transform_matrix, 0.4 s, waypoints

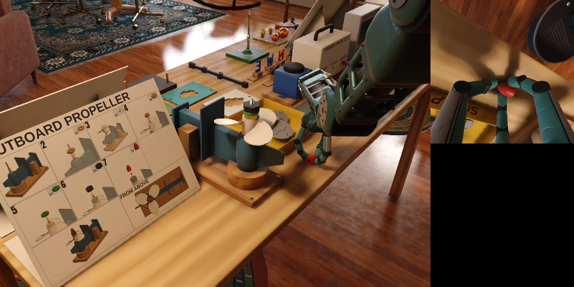R 528 -252 19, -2 5 -100, -40 92 6, 24, tips 0 -19 151, 18 10 152, -19 11 152. Base. Camera -204 387 674, 76 -35 -55, -41 -91 0
matrix: -0.918 -0.397 -0.025 0.528 -0.397 0.916 0.054 -0.252 0.001 0.059 -0.998 0.019; gripper: 0.024; thumb: 0.000 -0.019 0.151; index: 0.018 0.010 0.152; middle: -0.019 0.011 0.152
base: 0.000 0.000 0.000

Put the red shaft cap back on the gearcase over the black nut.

matrix: -0.838 -0.541 0.069 0.522 -0.545 0.832 -0.105 -0.251 0.000 -0.125 -0.992 0.033; gripper: 0.010; index: 0.015 0.008 0.151; middle: -0.015 0.009 0.150
